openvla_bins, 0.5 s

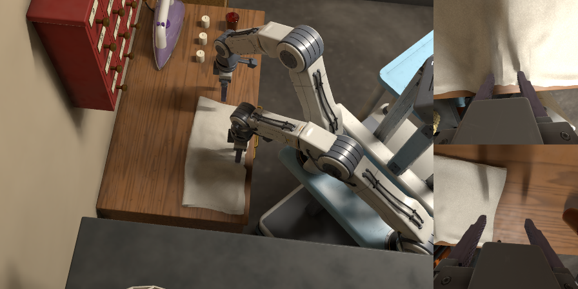R 27 -190 1613, -3 43 90, 11 -89 43, 68. L 71 27 1552, -3 43 90, 10 -90 43, 40. Camera 1440, 2 -43 -90

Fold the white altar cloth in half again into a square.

111 153 113 128 128 128 188 129 142 107 134 122 131 117
